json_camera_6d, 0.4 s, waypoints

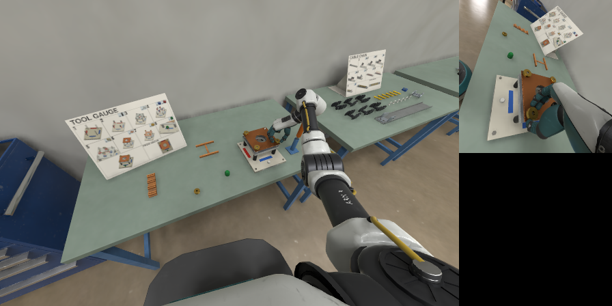R 241 -66 774, 0 66 75, -99 -12 10, 28, tips 15 25 124, 23 68 125, 6 69 125, -10 40 66, -21 39 59. Base. Head -12 48. Camera 1502, 0 -66 -75
{"arm": {"position": [0.241, -0.066, 0.774], "rotation": [-0.156, 0.743, -0.651, -0.988, -0.115, 0.105], "gripper": 0.028, "thumb": [0.015, 0.025, 0.124], "index": [0.023, 0.068, 0.125], "middle": [0.006, 0.069, 0.125], "ring": [-0.010, 0.040, 0.066], "little": [-0.021, 0.039, 0.059]}, "base": [0.000, 0.000, 0.000], "head": [-0.210, 0.838]}

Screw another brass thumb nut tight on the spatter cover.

{"arm": {"position": [0.241, -0.066, 0.772], "rotation": [-0.140, 0.742, -0.655, -0.990, -0.103, 0.095], "gripper": 0.026, "thumb": [0.015, 0.027, 0.124], "index": [0.023, 0.066, 0.125], "middle": [0.006, 0.067, 0.125], "ring": [-0.010, 0.040, 0.066], "little": [-0.021, 0.039, 0.059]}, "base": [0.000, 0.000, 0.000], "head": [-0.210, 0.838]}
